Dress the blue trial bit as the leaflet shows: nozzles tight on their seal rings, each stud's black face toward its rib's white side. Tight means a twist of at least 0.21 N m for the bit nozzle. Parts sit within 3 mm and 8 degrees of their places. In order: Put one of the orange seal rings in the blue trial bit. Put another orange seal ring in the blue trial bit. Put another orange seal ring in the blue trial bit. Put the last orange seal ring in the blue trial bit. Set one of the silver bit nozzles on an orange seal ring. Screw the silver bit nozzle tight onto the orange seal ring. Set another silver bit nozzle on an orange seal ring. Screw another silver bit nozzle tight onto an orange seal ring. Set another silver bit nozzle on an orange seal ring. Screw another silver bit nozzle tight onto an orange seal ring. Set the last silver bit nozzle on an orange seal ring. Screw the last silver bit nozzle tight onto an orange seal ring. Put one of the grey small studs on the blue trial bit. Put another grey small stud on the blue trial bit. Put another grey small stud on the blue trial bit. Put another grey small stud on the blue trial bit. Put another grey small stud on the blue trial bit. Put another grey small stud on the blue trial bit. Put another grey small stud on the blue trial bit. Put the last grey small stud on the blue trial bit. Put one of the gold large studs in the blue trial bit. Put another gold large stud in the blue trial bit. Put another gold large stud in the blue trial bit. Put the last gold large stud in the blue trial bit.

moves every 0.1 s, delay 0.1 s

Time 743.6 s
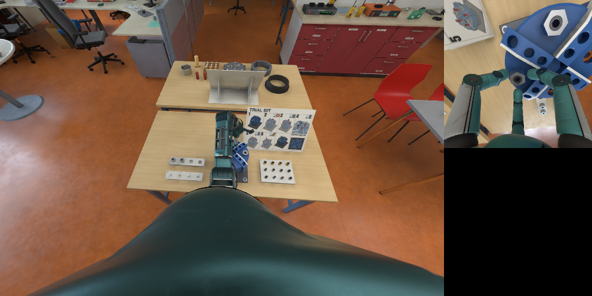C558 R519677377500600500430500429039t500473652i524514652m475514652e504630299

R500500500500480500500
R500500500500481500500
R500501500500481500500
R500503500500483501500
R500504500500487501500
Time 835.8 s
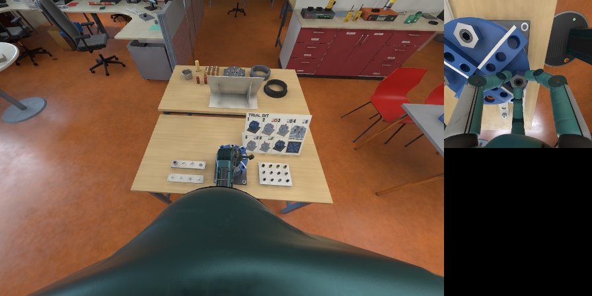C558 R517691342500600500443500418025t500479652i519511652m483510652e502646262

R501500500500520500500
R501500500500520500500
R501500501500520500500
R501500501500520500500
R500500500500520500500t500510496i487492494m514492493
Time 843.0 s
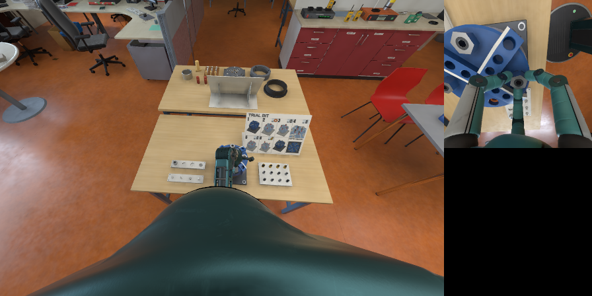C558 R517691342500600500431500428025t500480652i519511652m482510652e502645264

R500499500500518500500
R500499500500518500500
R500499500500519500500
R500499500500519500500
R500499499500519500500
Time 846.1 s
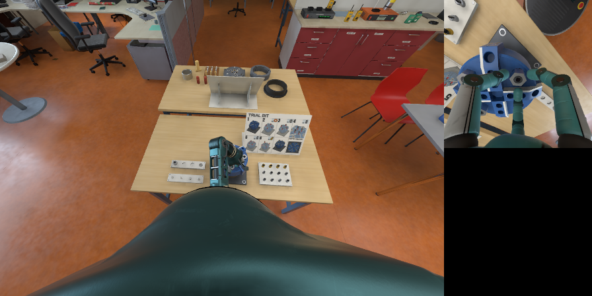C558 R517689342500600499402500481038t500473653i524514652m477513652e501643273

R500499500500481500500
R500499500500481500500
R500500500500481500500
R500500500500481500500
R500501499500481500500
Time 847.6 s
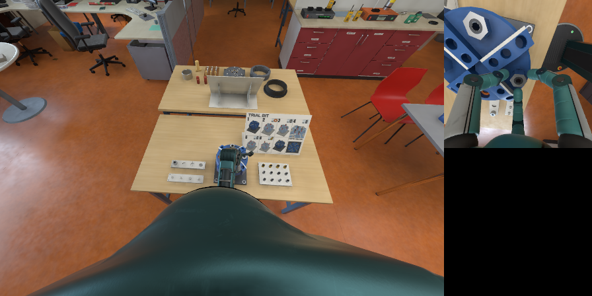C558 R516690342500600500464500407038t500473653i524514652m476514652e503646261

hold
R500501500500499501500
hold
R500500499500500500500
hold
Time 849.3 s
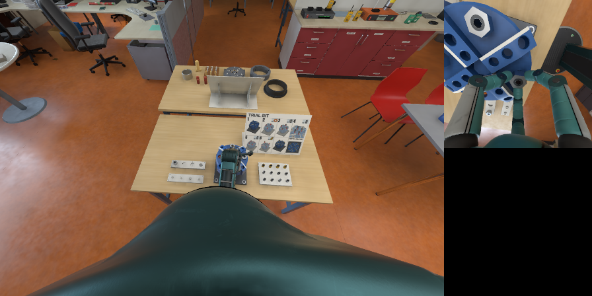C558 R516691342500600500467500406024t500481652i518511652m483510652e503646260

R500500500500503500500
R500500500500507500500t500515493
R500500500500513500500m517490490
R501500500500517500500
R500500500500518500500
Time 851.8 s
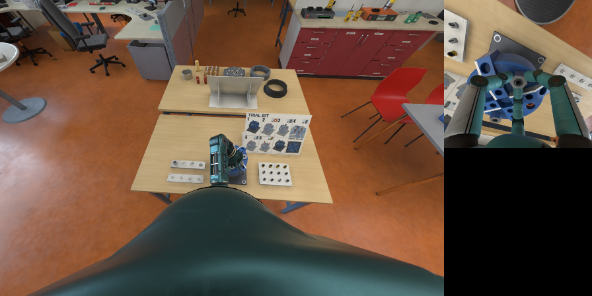C558 R517691342500600501402500519023t500481652i518510651m483510652e500641279

R499500500499505500500
R500500500500502501500
hold
hold
hold
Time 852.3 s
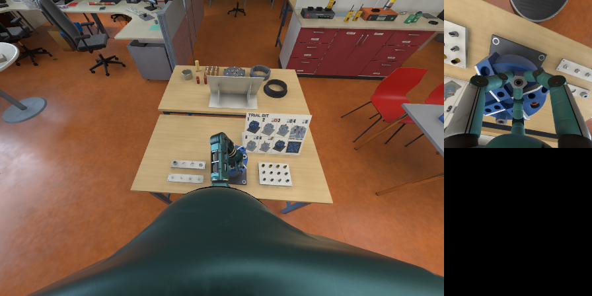C558 R517691342500600500403500525023t500481652i518510651m483510652e501641280

hold
R499500500
R499501500
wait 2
R499500500t500508497i491494496m509494496
R499498500t500501500i499500500m501500500
R499496500500497500500t500499500i501500500m499500500
R499495500500494500500t500499499i501501499m499501499
R499495500500488500500t500499499i501501499m499501499
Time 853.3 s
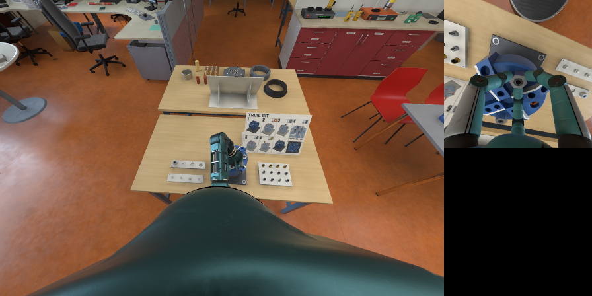C558 R517691341500600500403500524026t500479653i519511652m482510652e501641280

R500497500500484500500t500498500i502501500m498501500
R500499499500481500500t500494500i505503501m495503501
R500500499500481500500t500494500i504502501
R499501500500481500500t500496500
R500501501500482500500t500499500
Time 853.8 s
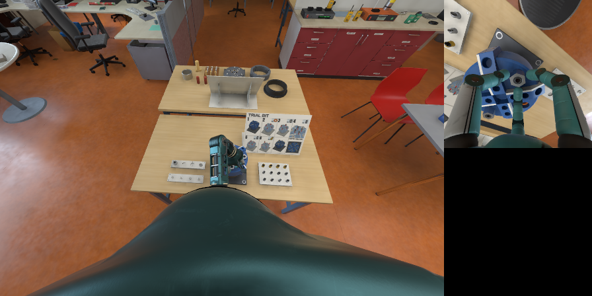C558 R517689342500600500400500494038t500472653i523514652m477513652e501643275

R500500501501481500500
R500500500501481500500
R500501499500481500500
R500500500500482500500
R500500500500482500500
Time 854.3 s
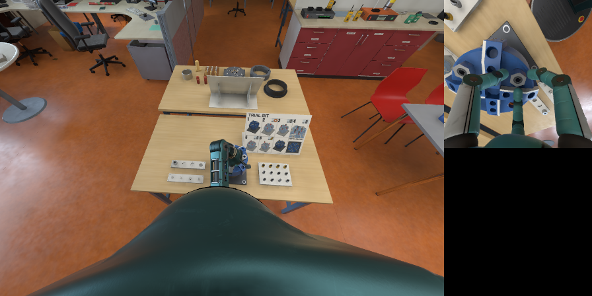C558 R516690342500600500408500461039t500472653i524514652m477514653e501644270

R500500501501481500500
R500500501501481500500
R501500500500481500500
R500499500500481500500
R500500500500482500500
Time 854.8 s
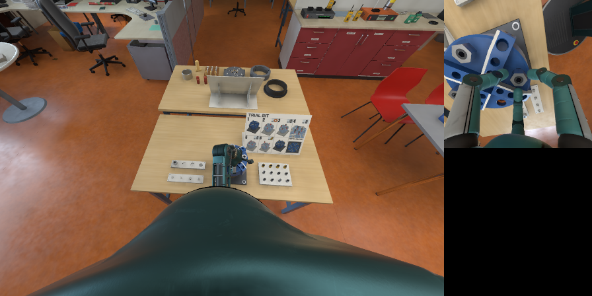C558 R517689342500600500426500433039t500472653i524514652m477514653e502645265

R500502500500483500500
R500503500501484500500
R500504499501489500500
R500504499500493500500
R499503499500496500500
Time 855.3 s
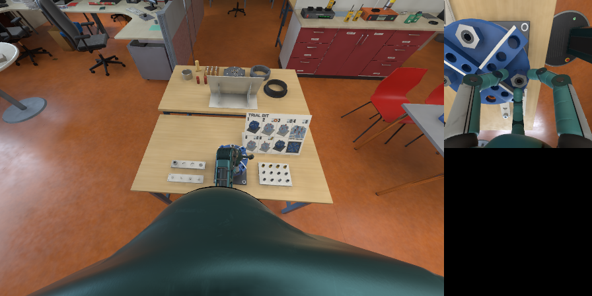C558 R516691342500600500446500416038t500472653i524514652m477514653e502646262

R500502500500497500500
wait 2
R500500500
hold
Rt500503500i498499500m503499500
Rt500505500i496498500m504497500
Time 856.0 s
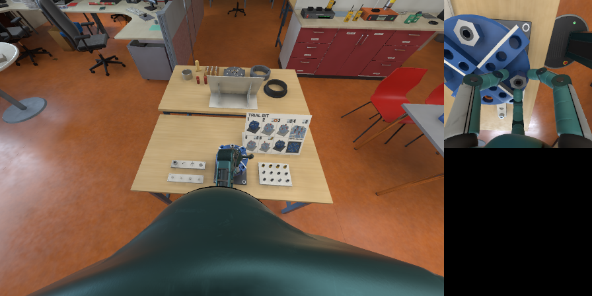C558 R516691342500600500449500414037t500473653i524514652m477513653e502646262

Rt500505500m505497500
Rt500505500i496498500m505497500
Rt500505500i496498500m505497500
Rt500501499i499500499m501499499
Rt500506497i492495496m508495496
Rt500512494i485491492m515491491
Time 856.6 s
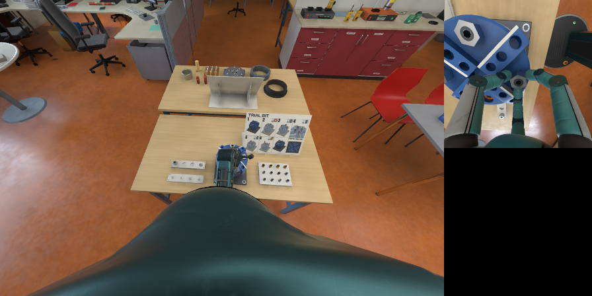C558 R516691342500600500449500414028t500477653i520512652m482511653e502646262

R500500500500501500500t500516493i481489490m519489489
R500499500500504500500
R500499500500508500500
R500499500500513500500i483490491
R500498500500517500500
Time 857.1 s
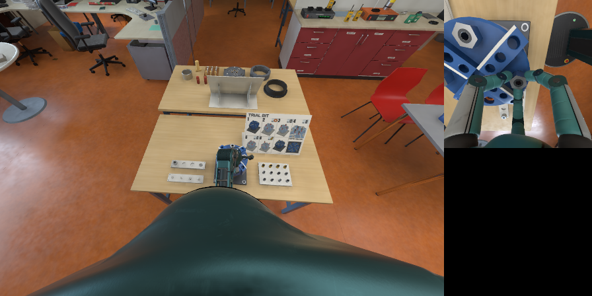C558 R516692342500600500442500418024t500479652i519511652m483510652e502646262

R500498500500519500500
R500498500500520500500
R500499500500520500500
R500499499500519500500
R500499499500519500500
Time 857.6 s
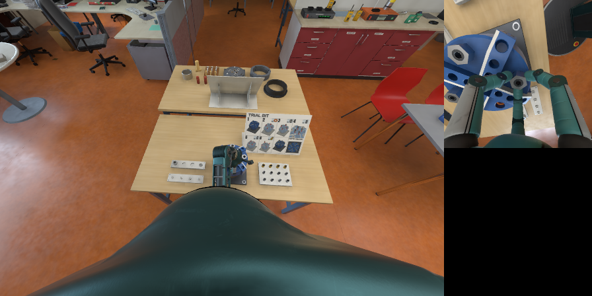C558 R517692342500600500418500442024t500480652i519511652m483510652e501645266

R500499499500519500500
R499499499500520500500
R499499499499519500500
R499499499499519500500
R499499500500519500500
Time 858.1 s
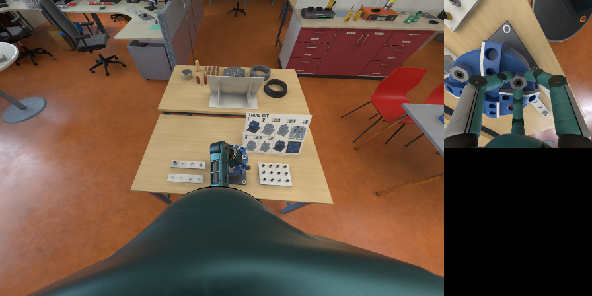C558 R516692341500600500404500473024t500480652i518511651m483510652e501644272

R499499500500520500500
R499499500500520500500
R499499500500519500500
R499499500500518500500
R499499500500516501500
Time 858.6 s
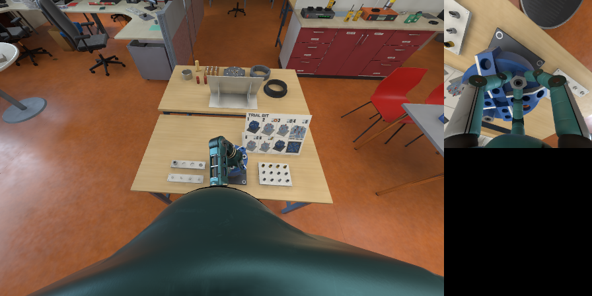C558 R517692342500600501400500507024t500480652i518511651m483510652e500642277

R499499500499513501500
R499498500499509500500
R499498500500506500500
hold
hold
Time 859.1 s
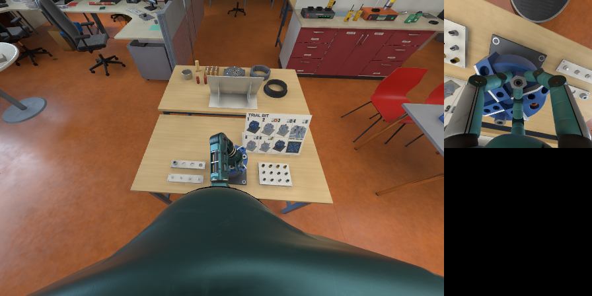C558 R517692341500600500403500526024t500480652i518511651m483510652e501641280

R499497500500500500500t500511495i487492493m513492493
R499495500t500504498i496497498m505497498
R499493500500498500500t500499500i501500500m499500500
R500491500500494500500t500499500i501501500
R500493499500488500500t500499500i502501500m498501500
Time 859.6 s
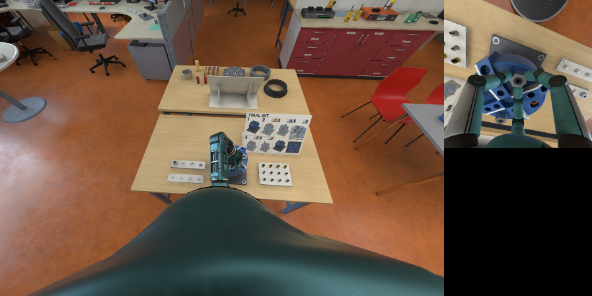C558 R517690342500600500403500524027t500477652i520511652m483510652e501641280

R500497499500483500500t500499500i502501500m498501500
R500500500500481500500t500496500i503502500m496502500
R500501500500480500500i502501500m495503500
R500501500500480500500t500497500i502501500
R500501500500480500500
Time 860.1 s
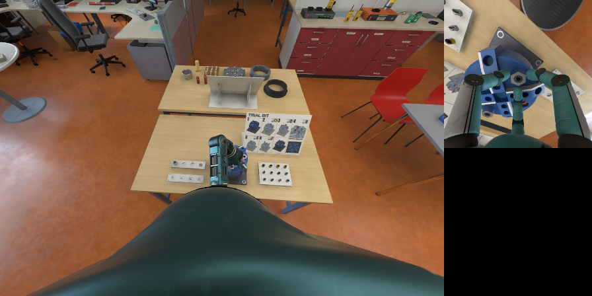C558 R517689342500600500400500490036t500473652i523513652m477513652e501643275

R500500499500480500500
R500500499500480500500
R500500499501480500500
R500500500501480500500
R500501500500481500500
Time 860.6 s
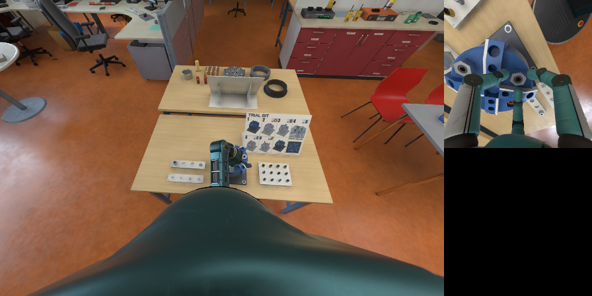C558 R517689342500600500410500456038t500473652i523514652m476514652e501644269

R500500500500481500500
R500500499500480500500
R499500499500480501500
R499500500500480501500
R500500500501480500500
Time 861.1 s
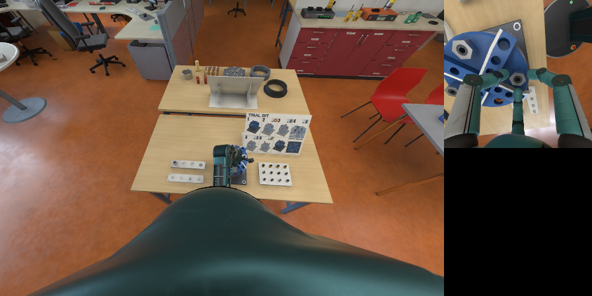C558 R516689341500600499429499430038t500473652i523514652m476514652e502645265

R500500500501480500500
R500501500500481500500
R500502500500482500500
R500503500500483500500
R500504500500487500500
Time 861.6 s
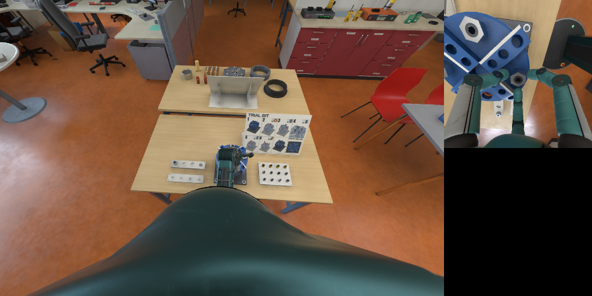C558 R516690341500600500459500409038t500473652i523514652m476514652e503646261

R501504500500492500500
R500503499500496501500
R500502499500497501500
R500501500
hold
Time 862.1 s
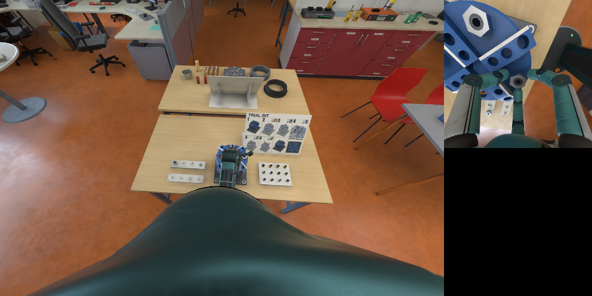C558 R516691341500600500468499405038t500473652i523514652m476514652e503646260

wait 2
Rt500505500i497498500m504498500
hold
Rt500505500m504498500
Rt500505500i497498500m504498500
Rt500500499m504498501
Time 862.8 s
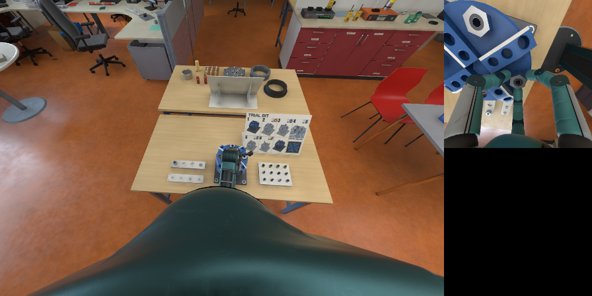C558 R516691341500600500468499405030t500477653i521512652m480512652e503646260

Rt500501499i501500500m501500500
Rt500507497i493496497m507496496
Rt500514495i486492493m514492492
Rt500517493i481489490m518489489
hold
R500499499500502500500i483490491
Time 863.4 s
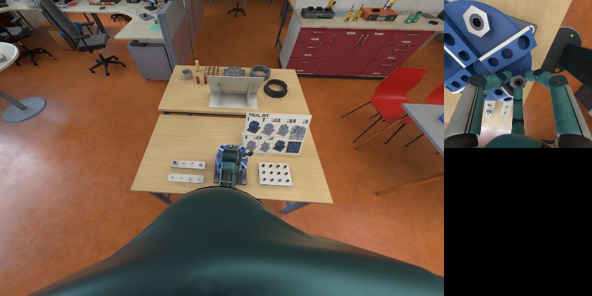C558 R516691341500600500468499405025t500480652i519511651m483510652e503646260

R500499499501506500500
R500499500500510500500t500510496i489493495m511493495
R500498500500515500500
R500498500500518500500m512493494
R500499500500519499500
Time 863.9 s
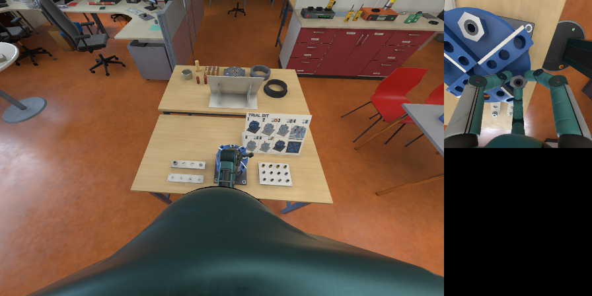C558 R516691341500600500452500412025t500479652i519511652m482510652e502646261

R500499500500518500500
R500499500500518500500
R500499500500519500500
R500499500500519500500
R500499499500518500500
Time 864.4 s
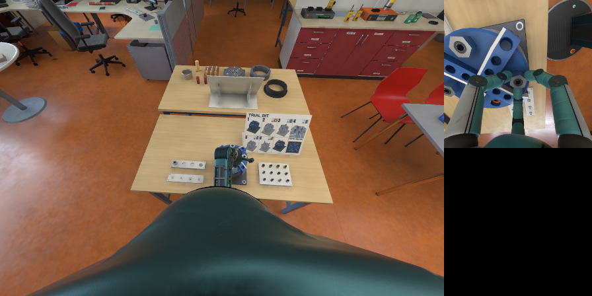C558 R516691341500600500426500432025t500479652i519511652m482510652e502645265

R500500499500518500500
R500500499499519500500
R500500499499519500500
R500500499500518500500
R500499499500518500500
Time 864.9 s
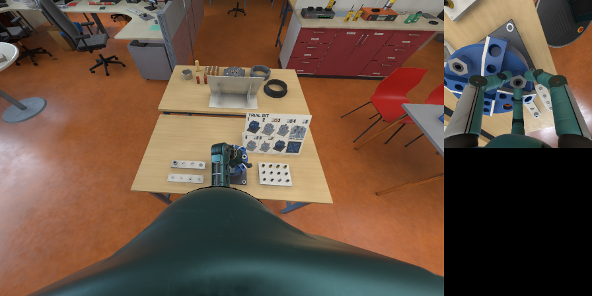C558 R517691341500600500408500460025t500479652i519511652m482510652e501644269

R499499499499519500500
R499500500499519500500
R499500500500518500500
R499499499500518500500t500511495i488492494m513492493
R499499499500518500500i489493495m511493494
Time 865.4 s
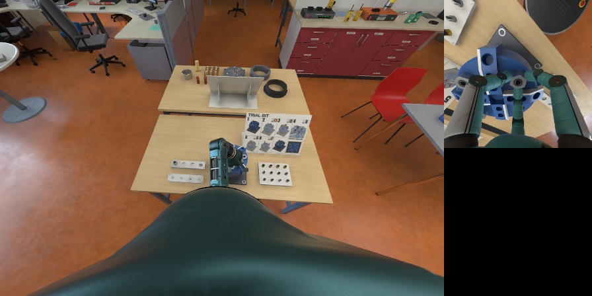C558 R516691342500600500401500489025t500479652i519511652m483510652e501643274

R499499500499518500500t500512495i487492494m513491493
R499499500500517500500t500513494i486491492m515490491
R499499500500514500500t500515493i484490491m517489490
R499499500500511500500i484490491
R499499500500507500500i484490491m517489490
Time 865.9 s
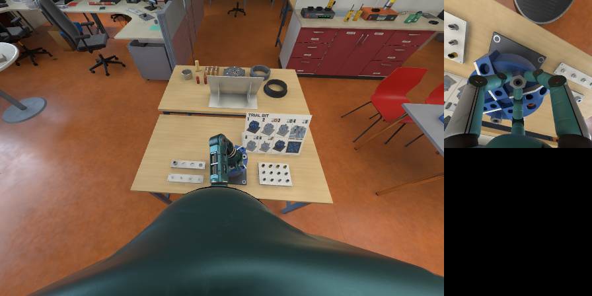C558 R517691342500600500402500520024t500480652i518511651m483510652e500641280

R499499500500504501500i484490491m517489490
hold
hold
R499498500500500500500t500511495i488492494m513492493
R499496500t500504498i496497498m504497498
R499494500500496500500t500499500i501500500m499500500
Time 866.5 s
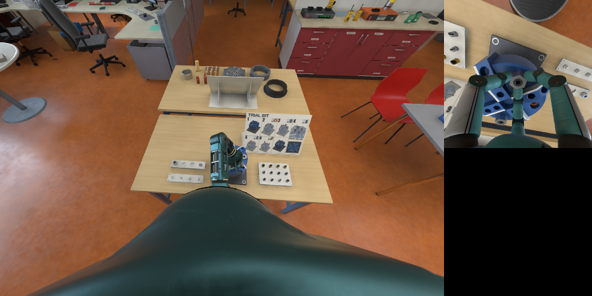C558 R517691341500600500403500526025t500479652i518511652m483510652e501641280

R499492500500492500500t500499500
R499494499500487500500t500499500i501501500m498501500
R500498499500483500500t500498500i502501500m498501500
R500500500500481500500t500496500i503502500m496502500
R501500501500480500500
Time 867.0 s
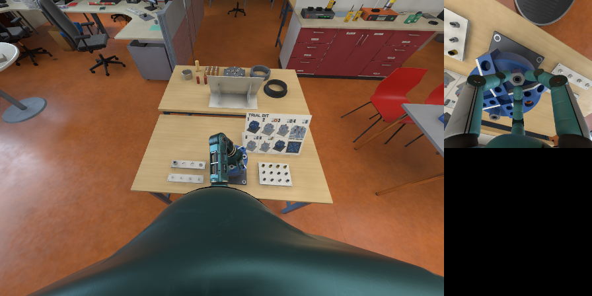C558 R517689342500600500400500506030t500476653i521512652m480511652e501642277

R500500501500480500500i502501500m497502500
R500501500500480500500t500499500
R500500499501481500500t500499500i501501501m498501501
R500500499501481500500
R500500499500480500500
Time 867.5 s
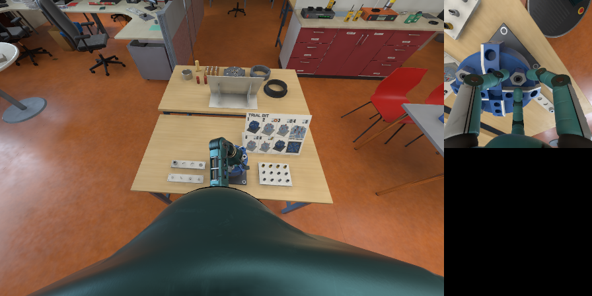C558 R516689342500600500403500475037t500473653i523513652m477513652e501643272

R500500499500480500500
R501500499500481500500
R501500500501481500500
R500500500500480500500
R499500500500480500500
